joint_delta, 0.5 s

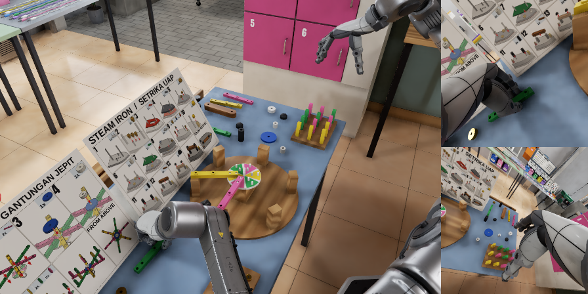R joints 99 59 -45 108 -96 107 -113, 510 -120 328, 0 0 -100, 100 0 0, 104, tips 9 -10 133, 25 112 135, 7 113 135, -11 113 131. L joints 23 76 -22 110 53 -65 44, 635 500 17, 5 0 -100, -99 -13 -5, 17, tips 15 -32 134, 26 -66 135, 7 -64 135, -11 -43 71. Torso joints 553. Base. Camera 146 769 804, 52 -55 -66, -74 -67 -2

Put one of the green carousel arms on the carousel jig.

R500500500499500500500500 L498498499499497502500483t501495499i500507500m500504499r500500500
